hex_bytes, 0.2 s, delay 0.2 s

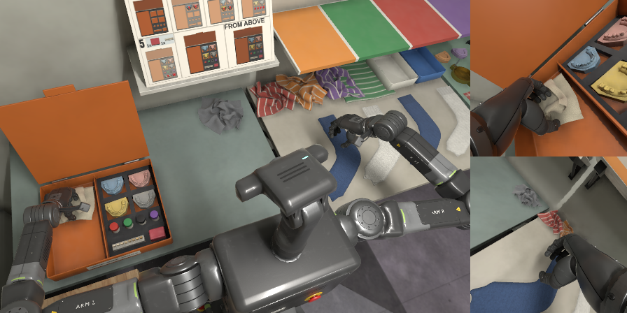R 425 939 644, -1 100 0, -57 -1 82, 35, tips 15 22 124, 21 72 125, 4 72 125, -13 72 122, -28 74 109. L -466 1074 420, 0 100 0, 24 0 -97, 54, tips 15 -12 124, 21 -81 125, 4 -81 125, -12 -81 122, -28 -84 109. Base. Camera 1901, 6 86 51, 100 -7 0

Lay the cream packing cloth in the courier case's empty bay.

800800800800800800A3180080080080080080080080080080080080080080080080380B7F38008008006EA800800800800800800800800800800800800800800800800800800
